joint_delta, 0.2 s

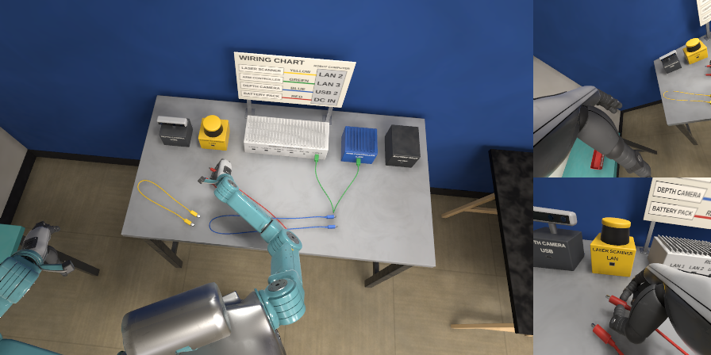R joints 39 22 -31 83 3 -64 89, 646 -231 32, 41 37 -84, 67 -75 0, 2, tips 18 34 106, 18 58 108, 7 44 67. L joints 125 48 -59 110 94 -115 61, 391 227 488, 0 0 -100, -100 0 0, 96, tips 15 12 123, 21 -106 124, 4 -106 125. Torso joints 340. Base. Camera -14 -151 1434, 36 -17 -92, -41 -91 1

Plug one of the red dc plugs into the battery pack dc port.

R512459499500413413584498t500502500i501496498m500500498 L501500500499500500499500 B500500500
